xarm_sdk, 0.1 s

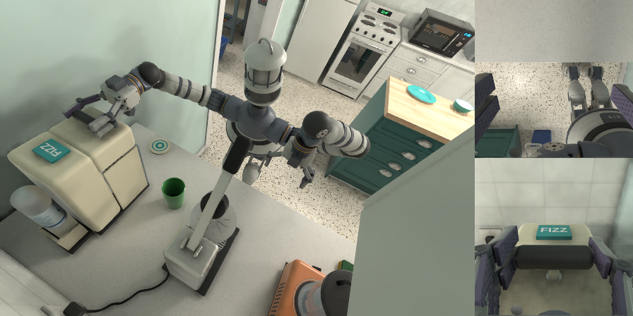R 608 -281 361, 100 0 -9, 0 -100 0, 79. L 340 221 217, 0 0 -100, 0 -100 0, 120. Camera 813 171 782, -61 -16 -78, -46 87 18
right.set_servo_cartesian([607.8, -280.7, 360.9, -178.8, -85.1, -1.0])
right.set_gripper_position(557)
left.set_servo_cartesian([339.9, 220.5, 217.3, 180.0, 0.0, 0.0])
left.set_gripper_position(850)

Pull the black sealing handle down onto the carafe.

right.set_servo_cartesian([608.2, -280.9, 357.2, -178.9, -84.9, -0.9])
right.set_gripper_position(488)
left.set_servo_cartesian([339.8, 220.3, 217.6, 180.0, 0.0, 0.0])
